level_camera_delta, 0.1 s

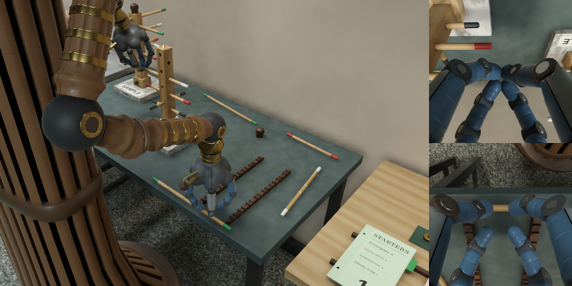R -7 843 896, 0 100 0, -5 0 100, 36, tips 0 -28 179, 28 0 179, 0 28 179, -28 0 179. L -278 623 1441, 24 94 24, -97 25 -1, 8, tips 0 14 176, 13 2 177, -3 -13 177, -14 -1 177. Camera 1657, 0 56 83, 100 -1 0

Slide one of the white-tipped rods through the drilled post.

R500500500500500500501i501500500m500500500r499500500 L505499497500500500492t500495497i489497494m502511494r510501494
